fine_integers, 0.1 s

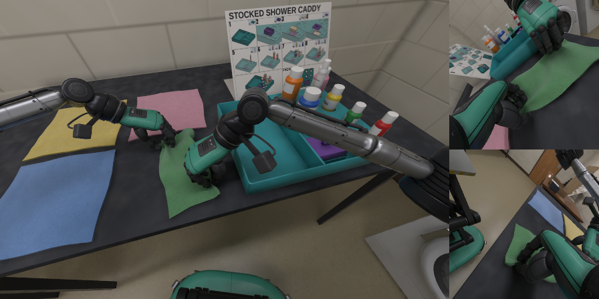R 371 78 26, 0 0 -100, -35 94 0, 1, tips 16 30 124, 21 46 124, 7 46 125, -13 47 122, -27 49 110. L 489 240 17, 3 -7 -100, -34 94 -7, 22, tips 15 -34 125, 21 -76 126, 4 -65 126, -12 -59 121, -28 -57 109. Base. Head 6 37. Camera 180 8 387, 64 8 -77, 10 -100 -2
37067,7788,2627,-5555,30914,-42,106,1568,3010,12402,2095,4621,12419,749,4609,12520,-1252,4682,12166,-2709,4948,10962,48936,23959,1709,-5483,30768,-1089,2186,1505,-3374,12509,2109,-7642,12558,405,-6479,12564,-1231,-5890,12130,-2762,-5672,10933,0,0,0,999,6509

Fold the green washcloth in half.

37096,7804,2588,-5555,30922,-54,0,1845,6056,11192,1871,2997,11606,449,3773,12004,-1255,4720,12170,-2708,5034,10960,48943,24024,1521,-5488,30813,-974,1448,1504,-4023,12503,2138,-7455,12560,402,-6390,12538,-1231,-5490,12130,-2763,-5172,10933,9,-9,-4,984,6505
